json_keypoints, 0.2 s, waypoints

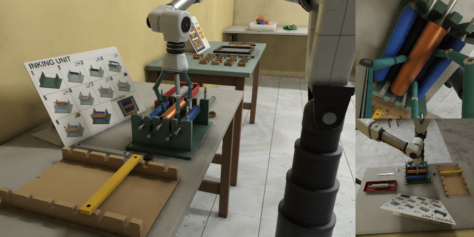R 451 -106 93, 5 0 -100, -100 7 -5, 78, tips 0 -28 199, 46 27 199, -47 27 200. Camera 179 836 457, 24 -90 -37, -97 -26 0
{"arm": {"points": [445.7, -106.3, 212.6, 500.0, -109.7, 95.0, 402.4, -103.3, 90.5], "thumb": [0.0, -28.5, 199.3], "index": [46.4, 26.8, 199.3], "middle": [-46.8, 26.9, 199.8]}}

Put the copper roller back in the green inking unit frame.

{"arm": {"points": [445.8, -105.5, 220.0, 498.8, -108.8, 102.3, 403.6, -102.6, 98.0], "thumb": [0.0, -25.9, 198.8], "index": [46.3, 26.5, 199.1], "middle": [-46.5, 26.7, 199.8]}}
